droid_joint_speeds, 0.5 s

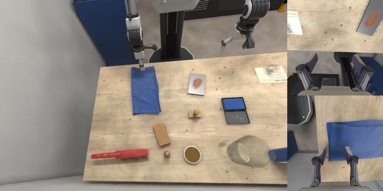R joints 138 -1 111 3 -21 81, 545 -243 61, 12 1 -99, 99 13 12, 54. L joints 145 0 98 0 -47 0, 563 248 159, 0 0 -100, 0 -100 0, 96. Torso joints 669. Camera 1112 -129 804, -43 -12 -90, 0 99 -13

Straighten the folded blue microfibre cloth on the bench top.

[0.00, 0.00, 0.00, 0.00, -0.01, 0.00, 0.44, 0.00, 0.00, 0.00, 0.00, 0.00, 0.00, 0.00, 0.000]
